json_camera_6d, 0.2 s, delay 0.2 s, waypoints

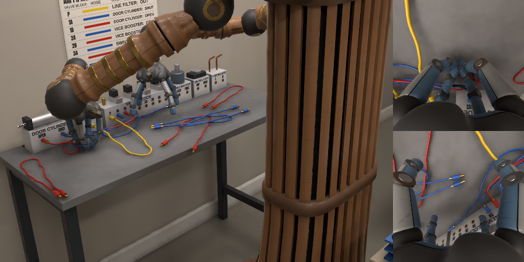R -165 -99 1965, 4 96 29, -67 -19 72, 195, tips 0 -110 178, 109 0 179, 0 110 179, -109 0 179. L -403 46 1810, 4 92 40, -4 40 -92, 3, tips 0 13 179, 14 -1 179, -1 -9 179, -11 1 180. Base. Camera 766, -4 -92 -40
{"right": {"position": [-0.165, -0.099, 1.965], "rotation": [-0.741, 0.221, -0.634, -0.670, -0.187, 0.718], "gripper": 0.195, "thumb": [0.000, -0.110, 0.178], "index": [0.109, 0.000, 0.179], "middle": [0.000, 0.110, 0.179], "ring": [-0.109, 0.000, 0.179]}, "left": {"position": [-0.403, 0.046, 1.810], "rotation": [0.998, -0.021, -0.055, -0.042, 0.400, -0.916], "gripper": 0.003, "thumb": [0.000, 0.013, 0.179], "index": [0.014, -0.001, 0.179], "middle": [-0.001, -0.009, 0.179], "ring": [-0.011, 0.001, 0.180]}, "base": [0.000, 0.000, 0.000]}

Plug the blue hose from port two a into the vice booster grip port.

{"right": {"position": [-0.164, -0.098, 1.964], "rotation": [-0.743, 0.216, -0.633, -0.668, -0.193, 0.718], "gripper": 0.195, "thumb": [0.000, -0.110, 0.179], "index": [0.109, 0.000, 0.179], "middle": [0.000, 0.109, 0.179], "ring": [-0.109, 0.000, 0.179]}, "left": {"position": [-0.376, 0.030, 1.822], "rotation": [0.998, -0.013, -0.057, -0.047, 0.405, -0.913], "gripper": 0.000, "thumb": [0.000, -0.015, 0.159], "index": [-0.028, 0.000, 0.148], "middle": [0.000, 0.029, 0.147], "ring": [0.031, 0.000, 0.146]}, "base": [0.000, 0.000, -0.001]}
